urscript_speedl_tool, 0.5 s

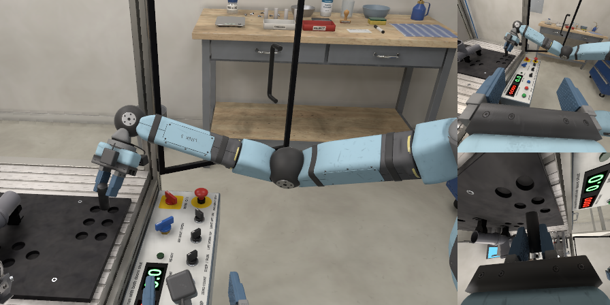R -278 580 818, -29 78 -56, 93 11 -35, 23. L -36 417 371, -13 7 99, 99 5 13, 94. Camera 1473, 1 50 87, 100 -2 0

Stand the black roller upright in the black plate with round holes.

speedl(in_tool([0.014, 0.020, 0.047, -0.01, -0.13, 0.32]), a=5) # right
rq_move(219) # right
speedl(in_tool([0.000, 0.000, 0.000, 0.00, 0.00, 0.00]), a=5) # left
rq_move(0) # left
